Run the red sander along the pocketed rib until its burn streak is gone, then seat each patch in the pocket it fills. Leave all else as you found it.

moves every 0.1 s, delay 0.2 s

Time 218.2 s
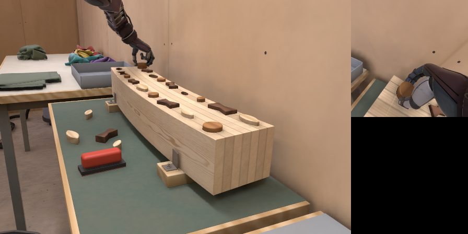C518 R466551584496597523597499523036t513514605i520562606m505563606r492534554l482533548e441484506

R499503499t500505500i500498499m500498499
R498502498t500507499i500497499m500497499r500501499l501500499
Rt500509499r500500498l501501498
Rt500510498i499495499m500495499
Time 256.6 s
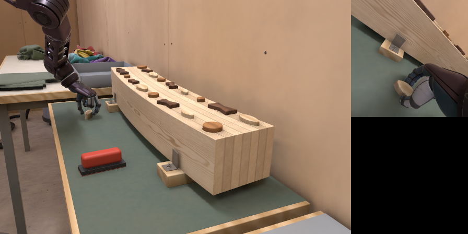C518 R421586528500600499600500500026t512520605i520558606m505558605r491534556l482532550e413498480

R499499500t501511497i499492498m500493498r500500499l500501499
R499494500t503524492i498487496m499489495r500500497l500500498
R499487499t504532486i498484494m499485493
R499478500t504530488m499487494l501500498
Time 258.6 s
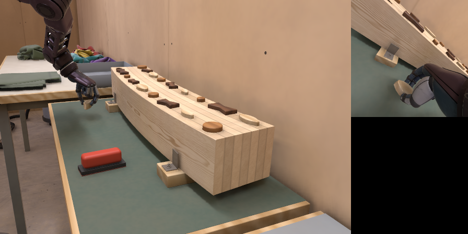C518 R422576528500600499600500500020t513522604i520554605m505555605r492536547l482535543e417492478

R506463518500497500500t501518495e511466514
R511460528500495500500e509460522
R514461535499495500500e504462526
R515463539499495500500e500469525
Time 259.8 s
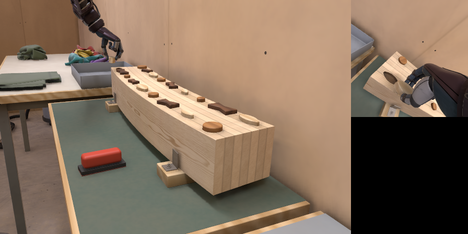C518 R440541571500600499598500519020t512522604i520554606m506554605r492536547l482535543e413469505

R503517511501498499500t501516495i499492497m499493497
R500515503t501519494i499490497m499492496
R499509499
R499503499500500500500t502521493i499489497m500491496
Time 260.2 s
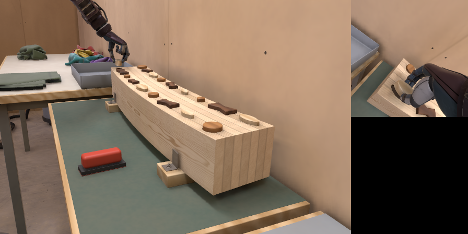C518 R443547578500600499598500522020t512522604i520554605m505554605r492536547l482535543e407476512

Rt503523492i498488496m500490496
Rm500489496
hold
Rt503521493i498489496m499490496
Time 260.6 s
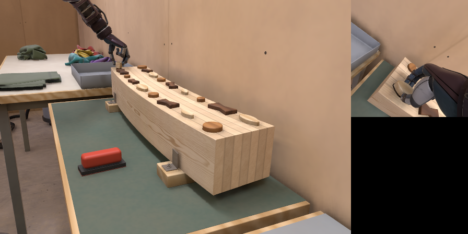C518 R443548577500600499597500522019t512522604i520554605m506554605r492536547l482535543e406477513

Rt502520494i499489497
Rt502519494i499490497m499491497
R498499499
Rt502518495m500492497
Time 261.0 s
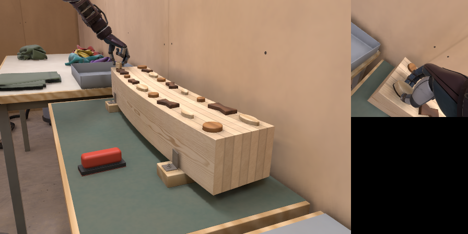C518 R443548577500600499597500522020t512522604i520554606m505554605r492536547l482535543e406477512

Rt502517495i498491497
R499499499t502516496
Rt502515496i499492498m500493497
hold
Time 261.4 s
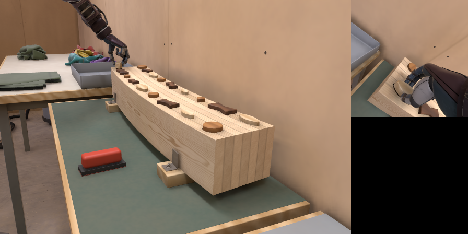C518 R443548577500600499598500522020t512522604i520554605m505554605r492536547l482535543e407477512

R499501500499501500500t502517495
R500503500499503500500
R500505500t501515496
R500505500
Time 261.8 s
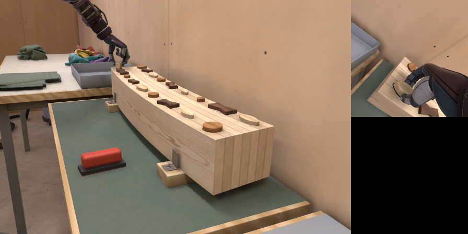C518 R443550577500600498598501520020t512522604i521554606m506554605r492536547l482535543e405477513

R499506499
R499507499i498493498m499494498
R499505499t502515496
hold
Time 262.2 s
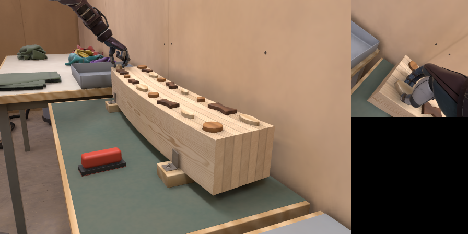C518 R443552577500600498598500520020t512521604i520554606m506554605r492536547l482535543e404480514

R499502499t502517495i499492497m500493497
hold
Rt502518495
Rt502514496i499493498m499494498
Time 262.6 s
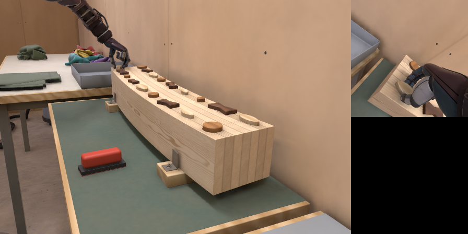C518 R443552577500600499598500520020t512521604i520554605m506554605r492536547l482535543e404480514

R499501499t500505499i499498500m500498500
R499500499t500499500i500501500m500501500
Rt500497500i500503500m500503500
R499498499t500495500i500506500m500505500
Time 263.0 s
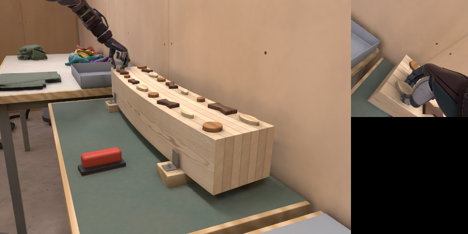C518 R443552577500600499598500520022t512520605i520554605m506555605r492536547l482535543e404480514

R499495499t500491500i500513500m500511500r500499504l500500501
R498489500t500493500m500509500r500499503l500498504
R496479498t500496500i500506500r500498506l500499504
R493470494r500500503l500499502
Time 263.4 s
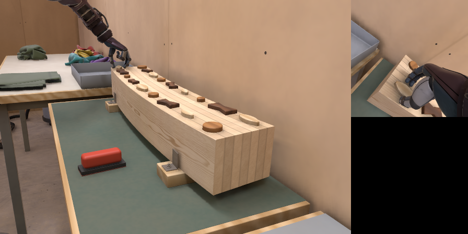C518 R443550577500600498598500520039t512513605i520565605m506564605r492535550l482534544e405478514

R486463486t500501500i500499500r500500503l500500501e523470480
R479460479r500500502l500500501e524467476
R474463474l500500502e521465474
R472471473e515466479
